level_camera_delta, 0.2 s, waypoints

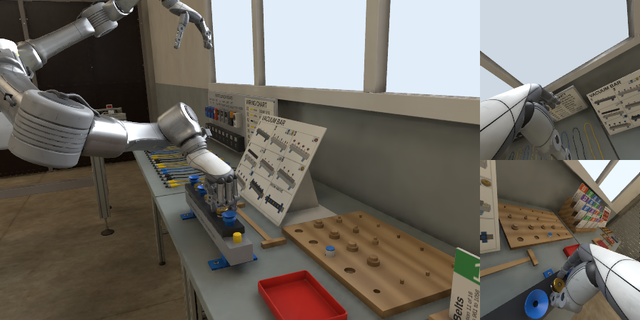R -58 322 814, -1 100 2, 78 2 -63, 16, tips 15 28 134, 17 74 135, 7 47 80, -11 43 71. L -159 -91 1338, 0 100 0, -84 0 -54, 104, tips 9 10 133, 25 -112 135, 6 -113 135, -11 -113 131. Camera 415, -1 24 97, 100 5 0

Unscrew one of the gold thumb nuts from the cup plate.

R500500500500500500498t500502500i499498500m500500500r500500499 L500500500
